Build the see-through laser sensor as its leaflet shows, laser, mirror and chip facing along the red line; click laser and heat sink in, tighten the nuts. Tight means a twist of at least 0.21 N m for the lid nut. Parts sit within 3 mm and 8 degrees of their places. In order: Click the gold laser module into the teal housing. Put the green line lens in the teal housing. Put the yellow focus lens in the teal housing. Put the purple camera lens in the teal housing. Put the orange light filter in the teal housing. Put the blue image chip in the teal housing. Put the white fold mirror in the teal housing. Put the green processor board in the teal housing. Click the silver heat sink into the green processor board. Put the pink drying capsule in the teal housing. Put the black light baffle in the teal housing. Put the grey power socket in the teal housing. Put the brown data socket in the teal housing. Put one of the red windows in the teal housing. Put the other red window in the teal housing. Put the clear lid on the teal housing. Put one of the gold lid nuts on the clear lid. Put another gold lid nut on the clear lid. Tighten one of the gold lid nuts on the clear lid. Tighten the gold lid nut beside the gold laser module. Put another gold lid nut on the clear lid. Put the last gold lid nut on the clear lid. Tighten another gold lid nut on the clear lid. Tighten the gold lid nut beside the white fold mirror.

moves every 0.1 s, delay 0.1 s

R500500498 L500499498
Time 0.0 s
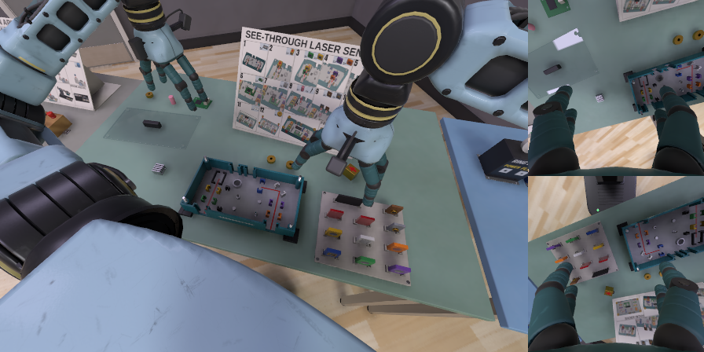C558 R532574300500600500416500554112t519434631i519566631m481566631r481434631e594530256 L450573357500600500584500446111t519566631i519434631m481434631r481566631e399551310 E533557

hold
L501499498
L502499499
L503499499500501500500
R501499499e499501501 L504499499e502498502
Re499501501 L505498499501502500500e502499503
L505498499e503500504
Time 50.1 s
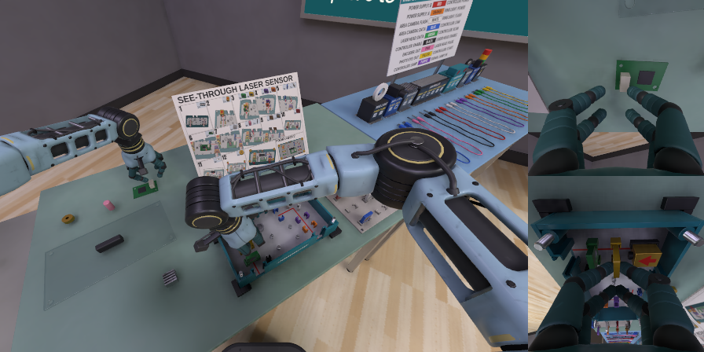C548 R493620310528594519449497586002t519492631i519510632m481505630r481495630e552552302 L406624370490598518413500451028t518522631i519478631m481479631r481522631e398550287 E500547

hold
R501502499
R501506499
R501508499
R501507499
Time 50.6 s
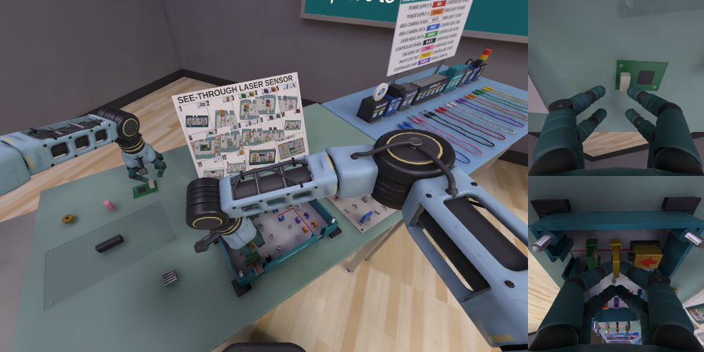C548 R493621310528594519449497586002t519491632i519509632m481505630r481495630e552552302 L406624370490598518413500451028t518522631i519478631m481479631r481522631e398550287 E500547

R501504499t500507497i500487494m500491495r500509495
Rt500501500i500501500m500501500r500501500
Rt500498500i500502500m500502500r500498500
R501499499t500496500i500504500m500504500r500496500
R501493499t500493499i500505499m500506500r500493500
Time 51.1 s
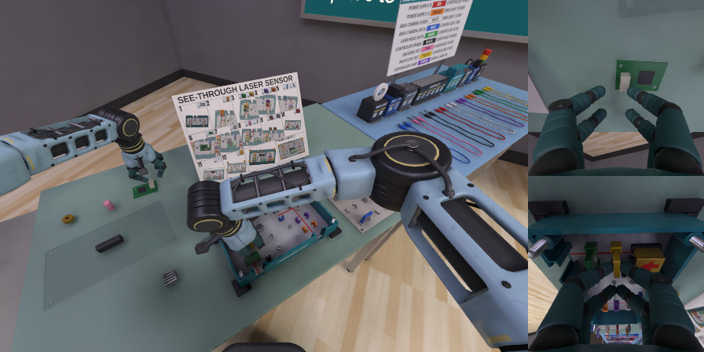C548 R493623310528594519449497586006t519490632i519512632m481508631r481493630e552553302 L406624370490598518413500451028t518522631i519478631m481479631r481522631e398550287 E500547

R501482499m500506500
R507473501t500494500i500504500m500508501r500492501
R517471505498500499500t500497500i500503500
R532475510
R547481515i500501500m500502500
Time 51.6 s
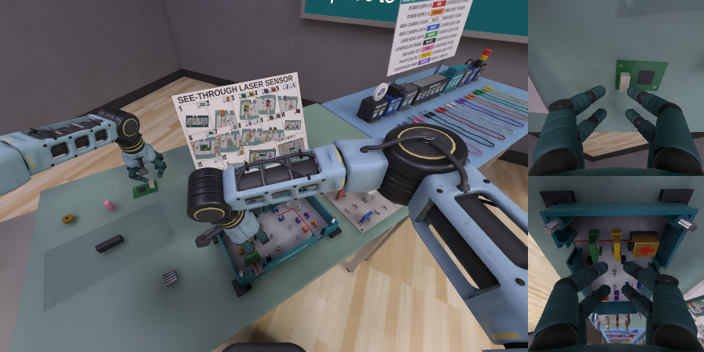C548 R496615311528594519449498586020t519482631i519518631m481516631r481484631e555550302 L406624370490598518413500451028t518522631i519478631m481479631r481522631e399550287 E500547

R559487519499500499500
R566491521r500499500e561490492
R569494522e562490487
R570496523
R571497523
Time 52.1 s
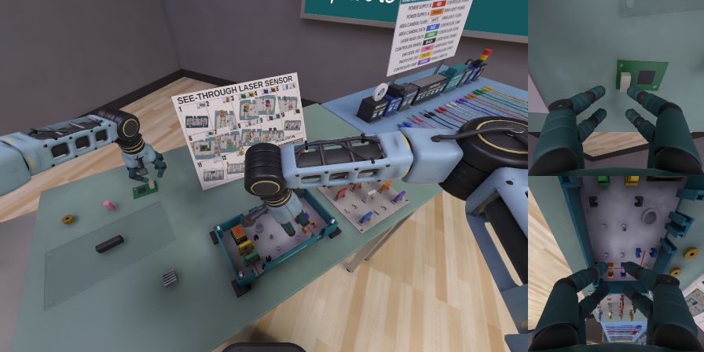C548 R519611319528594518449499586020t519482631i519518631m481518631r481482631e576546301 L406624370490598518413500451028t518522631i519478631m481479631r481522631e398550287 E500547

R571498523
R571498523
R570499522
R570500522e540499470
R570501522
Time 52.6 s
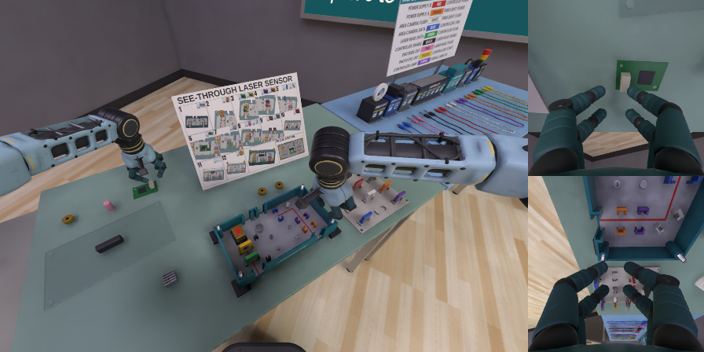C548 R548610329528594517449499586020t519482631i519518631m481518631r481482631e599546290 L406624370490598518413500451028t518522631i519478631m481479631r481522631e398550287 E500547

R570501523
R570501523
R570502523
R570503523
R570504522501501499500e514502481
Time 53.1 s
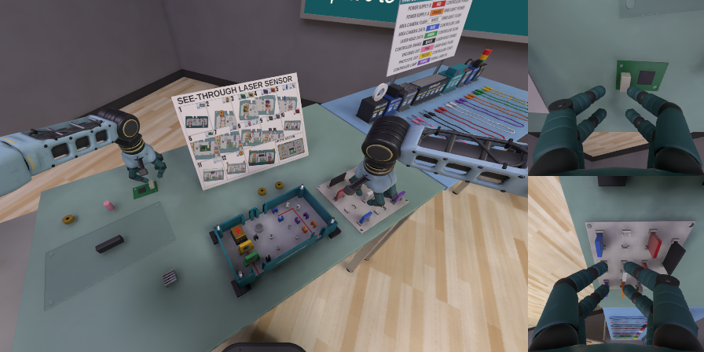C548 R573611338528594517449500586020t519482631i519518631m481518631r481482631e613547277 L406624370490598518413500451028t518522631i519478631m481479631r481522631e398550287 E500547

R569505522
R565506521
R558509519
R547512515
R535515511
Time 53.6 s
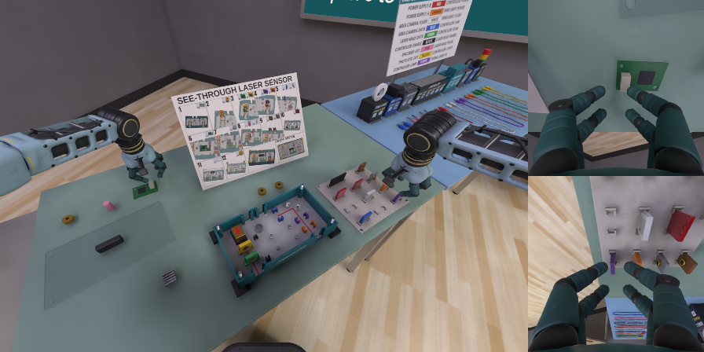C548 R603614348529594517450500587020t519482631i519518631m481518631r481482631e618548270 L406624370490598518413500451028t518522631i519478631m481479631r481522631e398550287 E500547

R523514507
hold
hold
hold
R500500499
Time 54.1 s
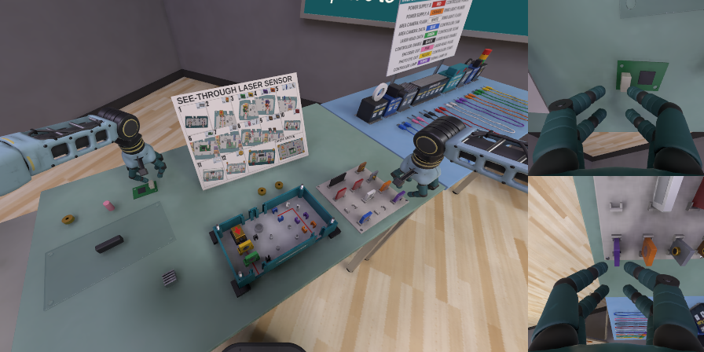C548 R610618351529594517450500587020t519482631i519518631m481518631r481482631e618550270 L406624370490598518413500451028t518522631i519478631m481479631r481522631e398550287 E500547

hold
hold
hold
R499499499
R498499499
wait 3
R499506499
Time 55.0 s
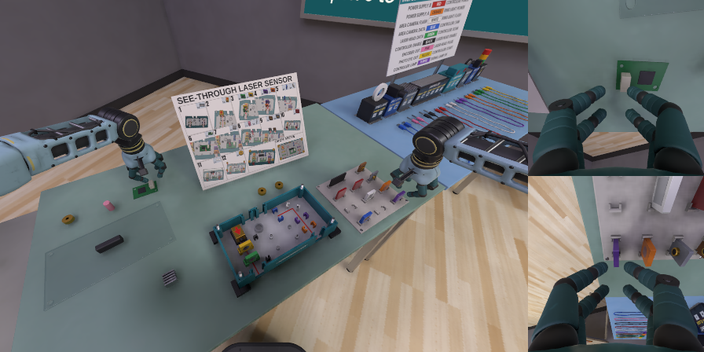C548 R610618351529594517450500587020t519482631i519518631m481518631r481482631e618550270 L406624370490598518413500451028t518522631i519478631m481479631r481522631e398550287 E500547

R499513499t500505500i500494500m500495500r500505500
R500516500500499500500
R500514500t500505500i500494500m500495500r500505500
Rt500505500i500494500m500495500r500505500
Rt500505500i500494500m500495500r500505500
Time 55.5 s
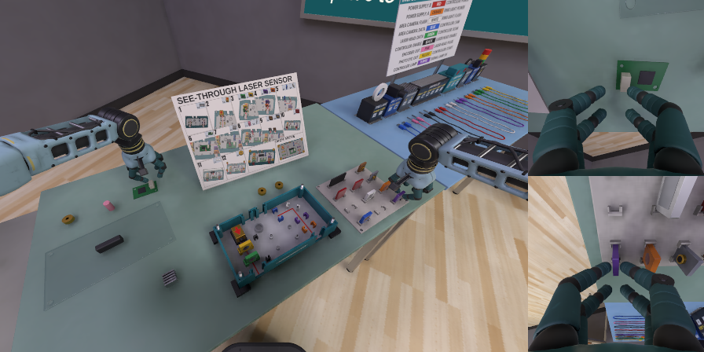C548 R610623351529594517449500586009t519487631i519512631m481513631r481487631e618551271 L406624370490598518413500451028t518522631i519478631m481479631r481522631e398550287 E500547

Rt500505500i500494500m500495500r500505500
Rt500500499i500499499m500495500r500505500
R500500499t500499499m500495500r500505500
R500500499t500507497i500489495m500493497r500507497
R500496499t500513495i500481492m500487492r500514492
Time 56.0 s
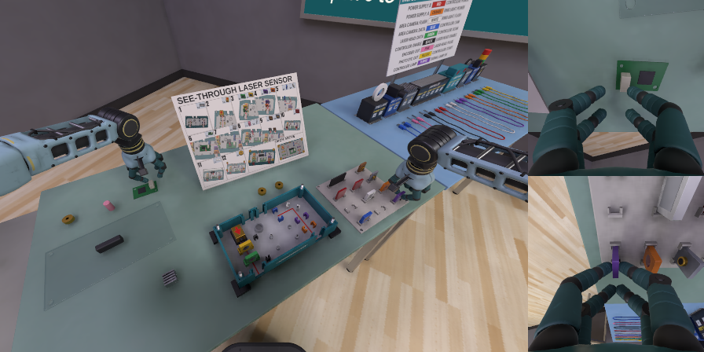C548 R610623351529594518449500586006t519488631i519510632m481507632r481493632e618552271 L406624370490598518413500451028t518522631i519478631m481479631r481522631e398550287 E500547

R500492499t500516493i500477488m500481488r500519488
R500492499m500482489r500518489
Ri500477488r500517490
Rt500514494m500483490
hold
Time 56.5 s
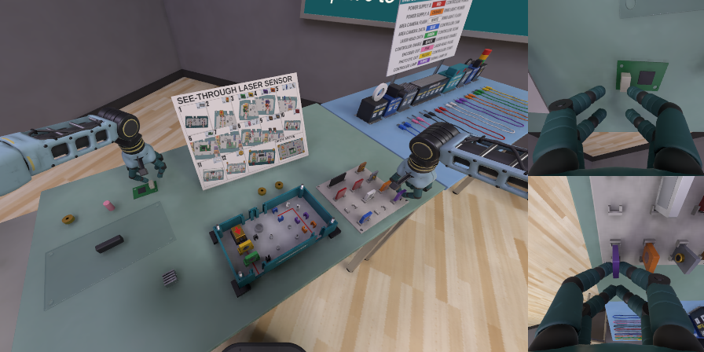C548 R610622351529594518449500586002t519491631i519509631m481505630r481495630e618551271 L406624370490598518413500451028t518522631i519478631m481479631r481522631e398550287 E500547

hold
R490489497
R479478494e498490502
R463471491
R451470488
R440473486
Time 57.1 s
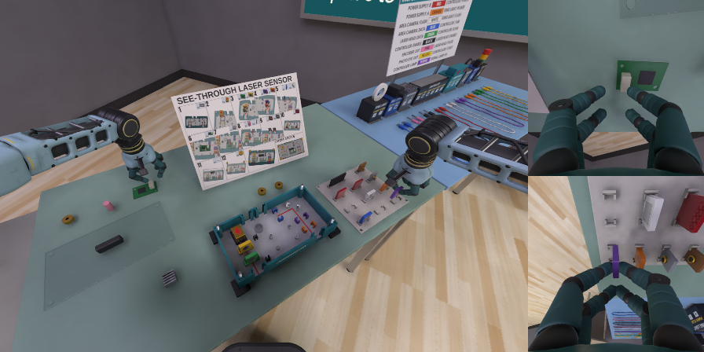C548 R603615350529594518449499586002t519491631i519509631m481505630r481495630e618549271 L406624370490598518413500451028t518522631i519478631m481479631r481522631e398550287 E500547

R435477484
R432480483
R431484483e478489526
R430487483499500501500
R429490483
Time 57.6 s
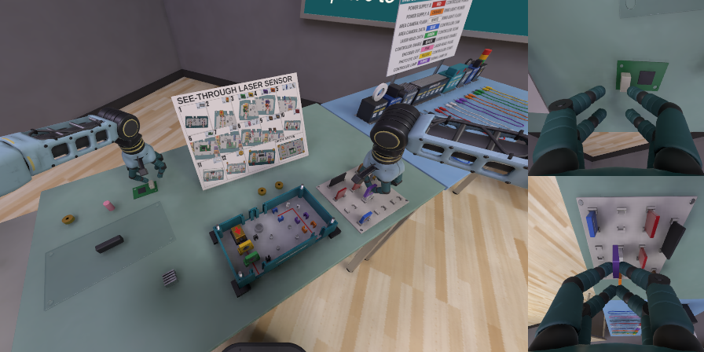C548 R576607344529594518449499586002t519491631i519509631m481505630r481495630e613546277 L406624370490598518413500451028t518522631i519478631m481479631r481522631e398550287 E500547

R429493483
R429497483499499501500
R430504483
R433511483e456503530
R443520486e460507525
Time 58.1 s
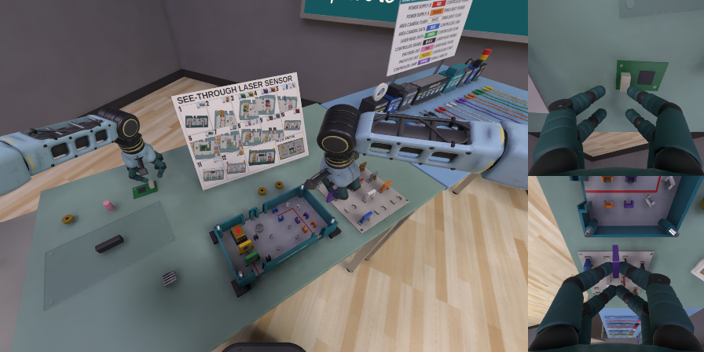C548 R547605337529594517449500586002t519491631i519509631m481505630r481495630e600543289 L406624370490598518413500451028t518522631i519478631m481479631r481522631e398550287 E500547

R456527488e467511519
R472531492501500502500e478514512
R485530494502500503500e489513506
R494521497
hold
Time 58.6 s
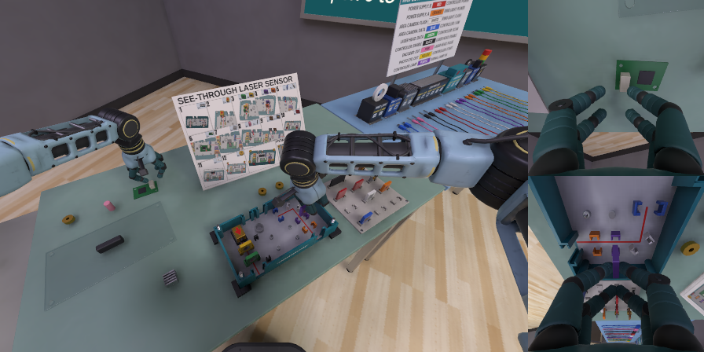C548 R533615334528594518449499586002t519491631i519509631m481505630r481495630e588548297 L406625370490598518413500451028t518522631i519478631m481479631r481522631e398550287 E500547

hold
hold
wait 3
R502499499501500500500
hold
R502500499
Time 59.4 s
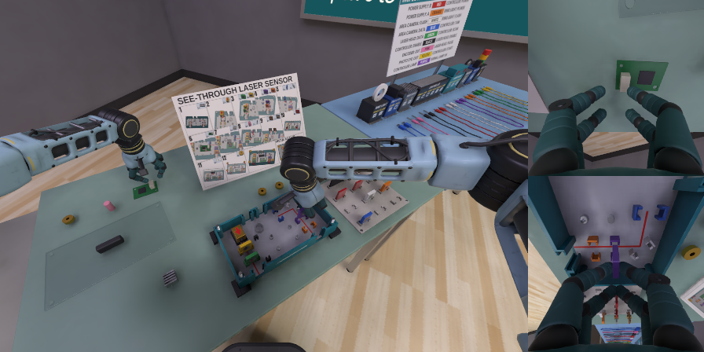C548 R532618333527594519449497586002t519491631i519509631m481505630r481495630e587549297 L406625370490598518413500451028t518522631i519478631m481479631r481522631e398550287 E500547

R502500499
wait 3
R501501499
R501504499499500500500
R500507499
R500508499
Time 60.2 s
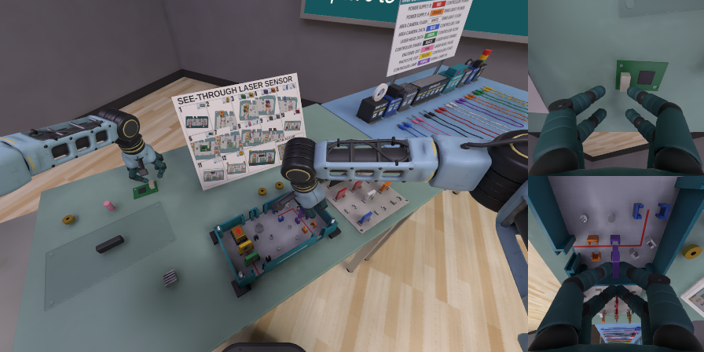C548 R533619334527594519449497586002t519491631i519509631m481505630r481495630e588549297 L406625370490598518413500451028t518522631i519478631m481479631r481522631e398550287 E500547

R500506499
hold
hold
hold
R501504499
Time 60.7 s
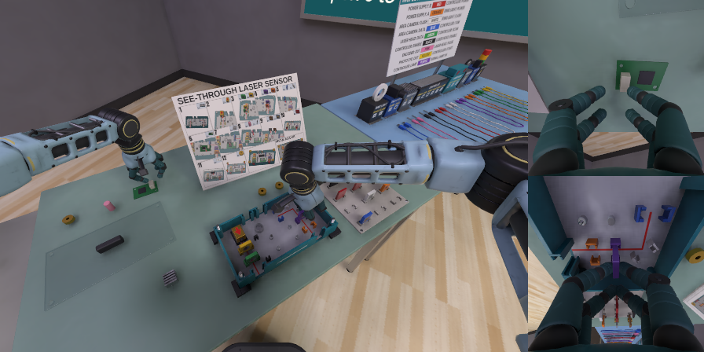C548 R532621334527595519449498586002t519491631i519509631m481505630r481495630e587550297 L406625370490598518413500451028t518522631i519478631m481479631r481522631e398550287 E500547

R501507499
R501509499
Rt500511495i500482491m500487493r500513493
Rt500504499i500494498m500495498r500505498
Rt500499500i500501500m500501500r500499500
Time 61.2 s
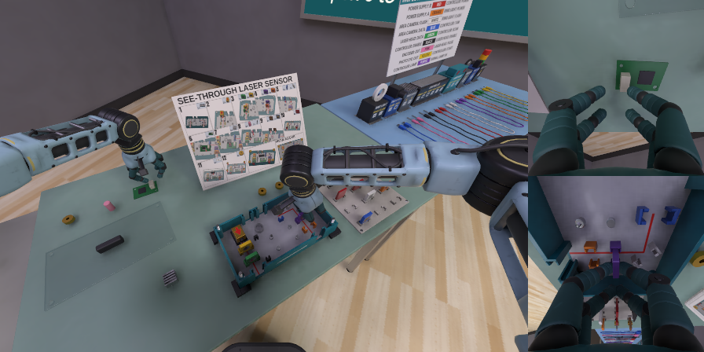C548 R532624334527595519449498586002t519491631i519509631m481506630r481495630e587551297 L406625370490598518413500451028t518522631i519478631m481479631r481522631e398550287 E500547

Rt500497500i500503500m500503500r500497500
R501497499t500495500i500505500m500505500r500495500
R501488499t500495500i500505499m500506500r500494500
R502477499t500495500i500505499m500507501r500492501
R511471503499500500500m500507501r500493501
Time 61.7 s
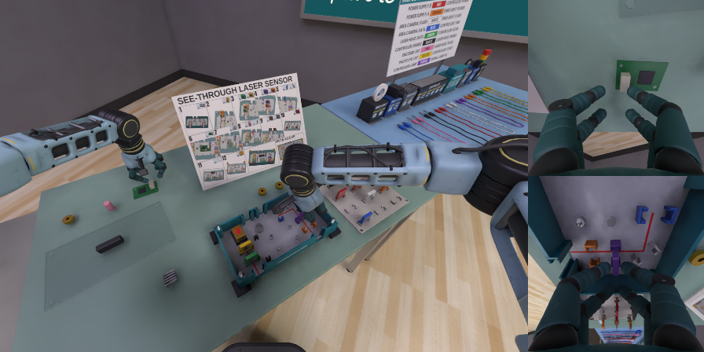C548 R533622334527595519449498586014t519485631i519515632m481512630r481489630e587551297 L406625370490598518413500451028t518522631i519478631m481479631r481522631e398550287 E500547

R523471508498501499500t500498500
R540477515r500497500
R553482520i500501500m500502500e529491483
R563488523e533493479
R567492524500500499500e533496477
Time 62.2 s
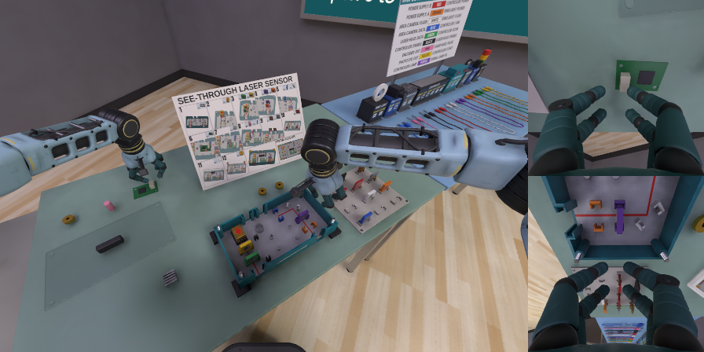C548 R545612339527595517449500586019t519482631i519518631m481518631r481483631e595547293 L406625370490598518413500451028t518522631i519478631m481479631r481522631e398550287 E500547

R569495525e529499478
R569497526e524500480
R569500526501501499500
R569502526
R569504525
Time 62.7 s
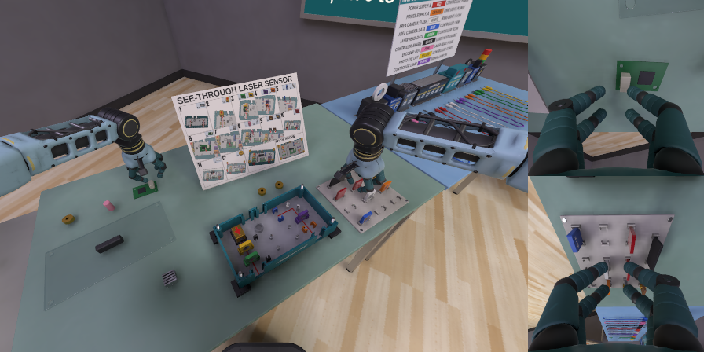C548 R573610350528595516449500586019t519482631i519518631m481518631r481482631e607545284 L406624370490598518413500451028t518522631i519478631m481479631r481522631e398550287 E500547

R567506525501500498500
R561509522
R552512520
R540515515
R529516510
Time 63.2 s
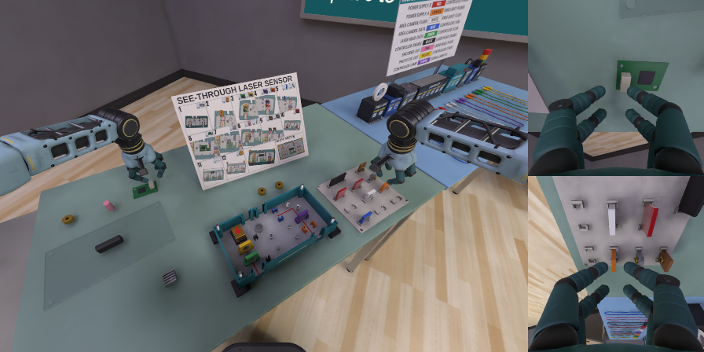C548 R598614360529594516450500586019t519482631i519518631m481518631r481482631e611548280 L406624370490598518413500451028t518522631i519478631m481479631r481522631e398550287 E500547

R516513505e497504503
Re497499503
hold
hold
hold
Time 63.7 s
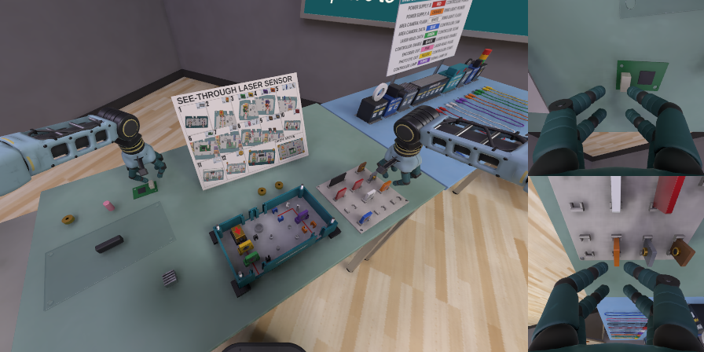C548 R604618362529594517450500586019t519482631i519518631m481518631r481482631e610550280 L406624370490598518413500451028t518522631i519478631m481479631r481522631e398550287 E500547

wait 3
R499499499
hold
hold
R499506499
R499513498t500505500i500495500m500495500r500505500
R499516498
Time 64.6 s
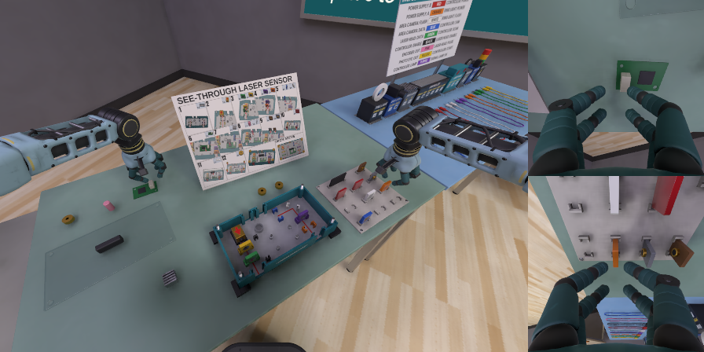C548 R604619362529594517450500586019t519482631i519518631m481518631r481482631e610550281 L406624370490598518413500451028t518522631i519478631m481479631r481522631e398550287 E500547

R499514498t500505500i500495500m500495500r500505500
Rt500505500i500495500m500495500r500505500
R499504499t500505500i500495500m500495500r500505500
Rt500505500i500495500m500495500r500505500
R500500499t500500499i500500499m500495500r500505500
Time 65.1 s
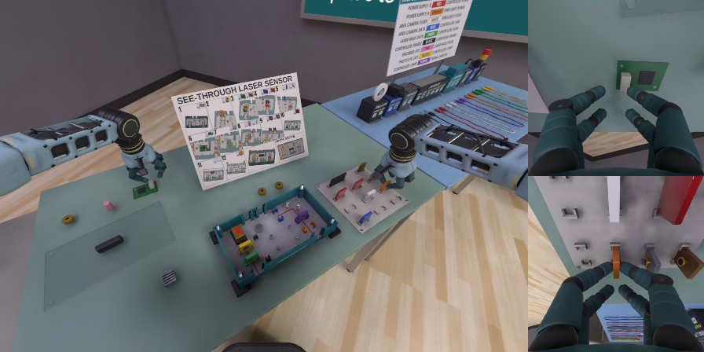C548 R603623362530594517450500586005t519490632i519511631m481510631r481490631e610551281 L406624370490598518413500451028t518522631i519478631m481479631r481522631e398550287 E500547

Ri500500499m500495500r500505500
R500499499t500505498i500493498m500496498r500504498
R500496499t500511496i500485494m500489494r500511494
R500492499t500515494i500479490m500482489r500518489
R500492499t500515493i500478488m500482489r500518489
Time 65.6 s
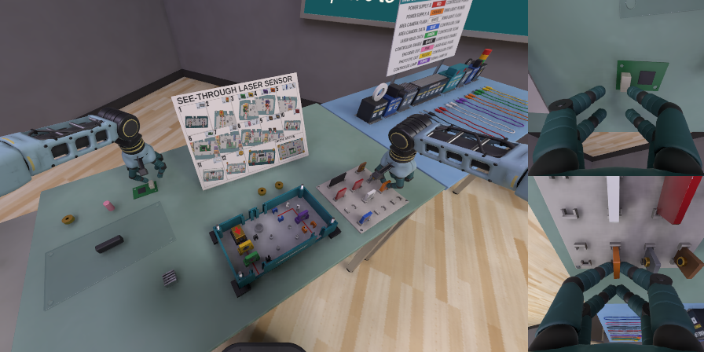C548 R603623362529594517450500586003t519491631i519511631m481506631r481494631e610551281 L406624370490598518413500451028t518522631i519478631m481479631r481522631e398550287 E500547

Rt500514494i500478489
Rr500517490
hold
hold
R497486497
R492472494
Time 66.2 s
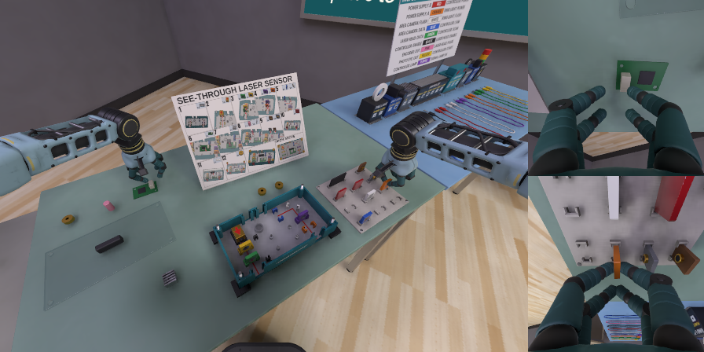C548 R603621362530594517450500586002t519492631i519511631m481506630r481495630e610551281 L406624370490598518413500451028t518522631i519478631m481479631r481522631e398550287 E500547

R479460487
R467458481
R454464474
R446471470e497487502
R440480467e494488505
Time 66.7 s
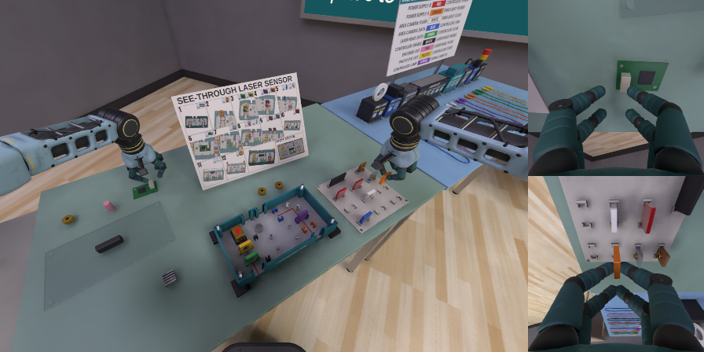C548 R594608357529594518449499586002t519492631i519511631m481506630r481495630e612546279 L406624370490598518413500451028t518522631i519478631m481479631r481522631e398550287 E500547

R438488465499500501500
R437494464
R436498465
R436503465
R436508465498501501500e475499523
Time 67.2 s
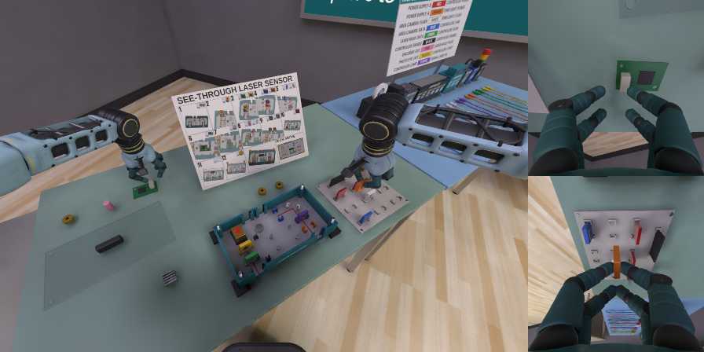C548 R569603344529594518449499586002t519492631i519511631m481506630r481495630e609543281 L406624370490598518413500451028t518522631i519478631m481479631r481522631e398550287 E500547

R438514465e472500524
R441519466
R448523470499500501500
R457526475
R470527482501500502500
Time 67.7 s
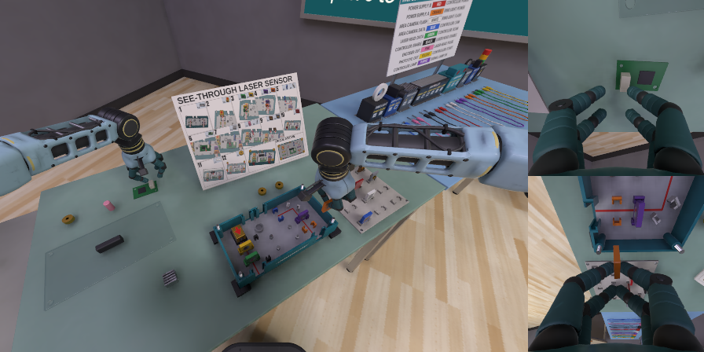C548 R545608330529594517450500587002t519492631i519511631m481506630r481495630e598544291 L406624370490598518413500451028t518522631i519478631m481479631r481522631e398550287 E500547

R482526488502500503500
R491519493
hold
R500503497501499501500
hold
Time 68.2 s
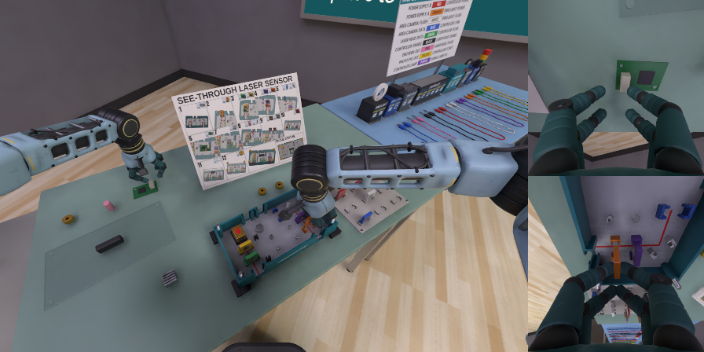C548 R536617326527595518450498587002t519492631i519511631m481506630r481495630e593548294 L406624370490598518413500451028t518522631i519478631m481479631r481522631e398550287 E500547

R501500499
hold
R501501500
R501503500
R502506500
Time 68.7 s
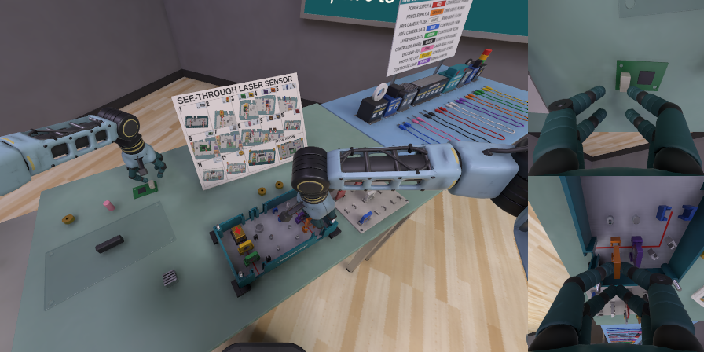C548 R536618326526595519449497586002t519492631i519511631m481506630r481495630e593548294 L406624370490598518413500451028t518522631i519478631m481479631r481522631e398550287 E500547

R501508499
R501507499
hold
R501502499
hold
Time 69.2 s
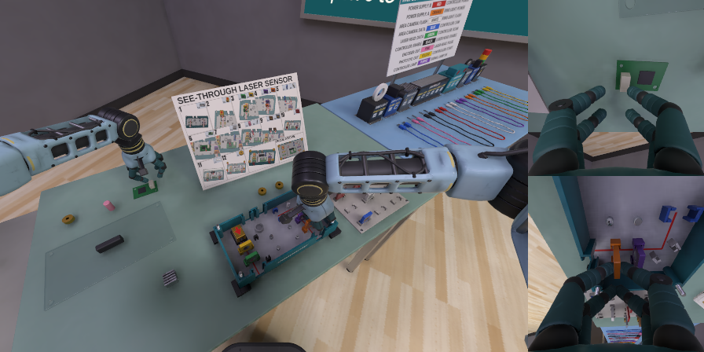C548 R536621326526595519449497586002t519492631i519511631m481506630r481495630e593550294 L406624370490598518413500451028t518522631i519478631m481479631r481522631e398550287 E500547

Rt500513494i500477488
hold
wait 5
R501504499
R501507499
R501509499
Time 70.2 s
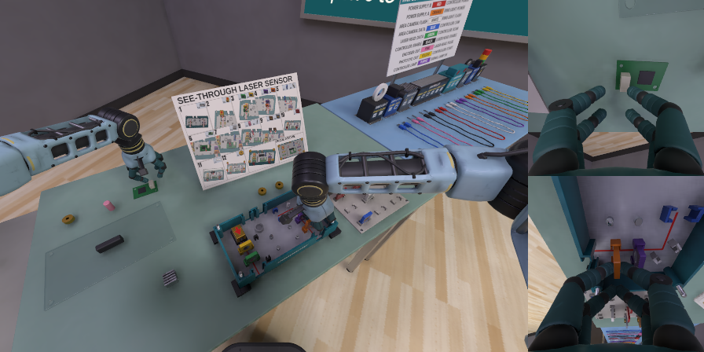C548 R537621326526595519449497586002t519492631i519510631m481506630r481495630e593550294 L406624370490598518413500451028t518522631i519478631m481479631r481522631e398550287 E500547

R501507499t500510496i500483492m500487493r500513493
R501503499t500503499i500494498m500495498r500505498
Rt500499500i500501500m500501500r500499500
Rt500497500i500503500m500503500r500497500
R501498499t500495500i500505500m500505500r500495500
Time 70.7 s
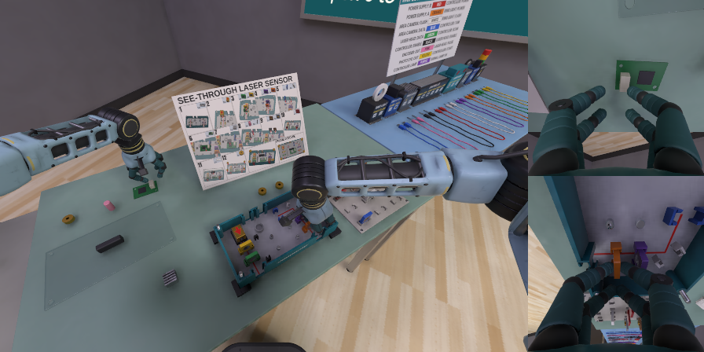C548 R537623326526595519449497586004t519491631i519512631m481507630r481494630e593551294 L406624370490598518413500451028t518522631i519478631m481479631r481522631e398550287 E500547

R501488499t500494499i500505499m500506500r500494500
R501476499t500494500i500505500m500507501r500493501e503486498
R505467499499500498500t500495500i500503500m500507501r500493501
R511464501499500496500i500501500
R525466503500500494500r500496500
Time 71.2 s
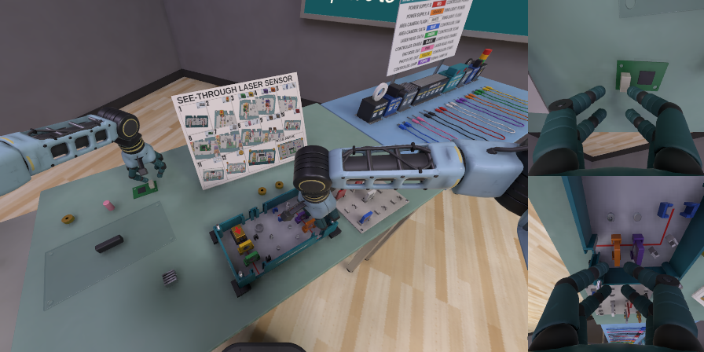C548 R537617326527595519449497586018t519483631i519518631m481515631r481486631e594547294 L406624370490598518413500451028t518522631i519478631m481479631r481522631e398550287 E500547

R540471505502501493500
R554481506504501491500
R561491507505501490500e531494476
R563502508506500489500
R561509508506500490500
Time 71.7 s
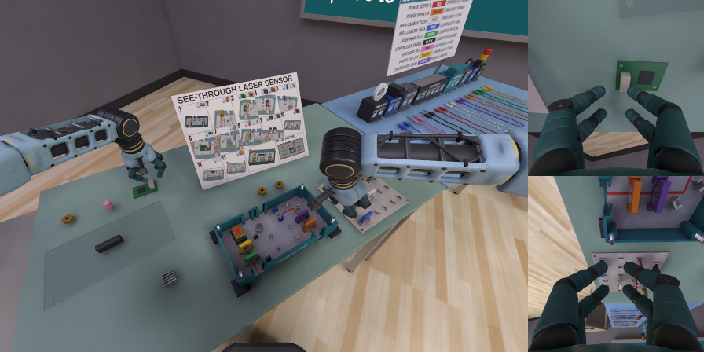C548 R555607329537590522450499586020t519482631i519518631m481517631r481482631e603543287 L406624370490598518413500451028t518522631i519478631m481479631r481522631e398550287 E500547

R554515507505500491500
R545519505504501493500
R533522503
R523522501502500496500
R513516500
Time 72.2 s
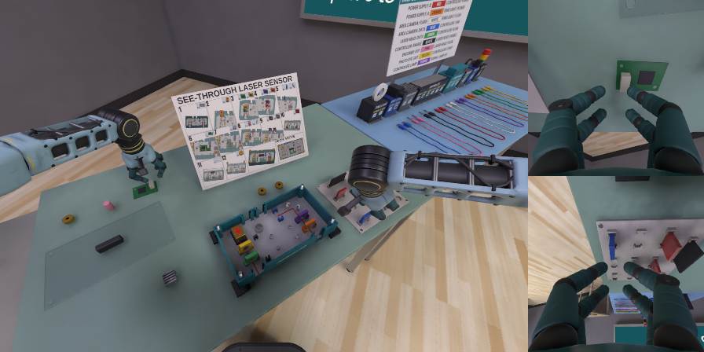C548 R575614332546585527450500587020t519482631i519518631m481518631r481482631e612546279 L406624370490598518413500451028t518522631i519478631m481479631r481522631e398550287 E500547

hold
hold
hold
hold
R499507499
R499513499t500505500i500495500m500495500r500504500
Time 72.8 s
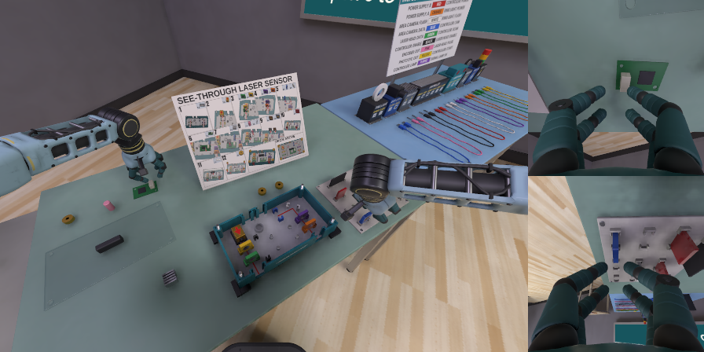C548 R577617332547584528450500586020t519482631i519518631m481518631r481482631e613547278 L406624370490598518413500451028t518522631i519478631m481479631r481522631e398550287 E500547

R499516499e495503506
R499513498t500505500i500495500m500495500r500504500
R500508498t500505500i500495500m500495500r500504500
Rt500505500i500495500m500495500r500504500
Rt500505500i500495500m500495500r500504500
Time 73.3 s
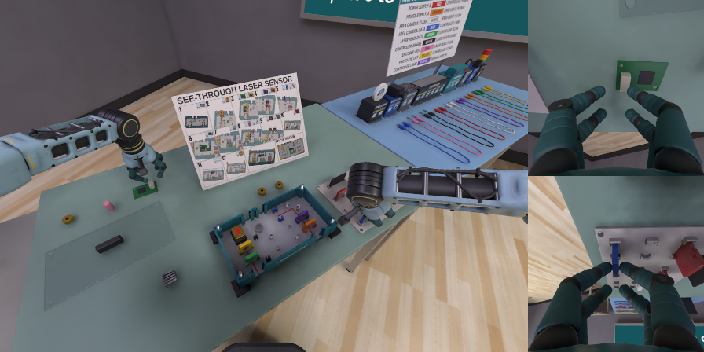C548 R577622332547584528450500586008t519488631i519512631m481512631r481486631e612548279 L406624370490598518413500451028t518522631i519478631m481479631r481522631e398550287 E500547

Rt500499500i500499500m500495500r500504500
Rt500499500m500495500r500504501
Ri500500499r500504500
R500496499r500505500
R500493499t500506498i500491497m500493497r500507497
